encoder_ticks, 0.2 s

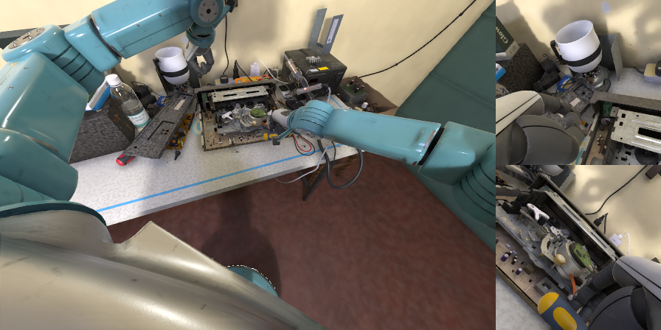R joints 101 0 -107 73 -126 36 -126, 605 135 61, 13 12 -98, 72 67 18, 21, tips 15 30 124, 22 67 126, 4 66 125. L joints 103 53 -75 95 61 -109 129, 598 369 207, 26 -21 -94, -1 -98 21, 0, tips 33 -78 94, 28 -110 121, 5 -40 64. Torso joints 184. Camera 187 32 485, 50 26 -83, 45 -89 0
3199,2050,826,2875,615,2455,612,21,15,30,124,22,67,126,4,66,125,3218,2651,1190,3126,2747,806,3519,0,33,-78,94,28,-110,121,5,-40,64,184

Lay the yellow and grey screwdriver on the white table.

3197,2045,830,2901,586,2475,646,7,17,49,118,21,51,121,5,59,122,3217,2652,1191,3127,2747,806,3519,0,33,-79,95,28,-110,121,5,-41,64,185
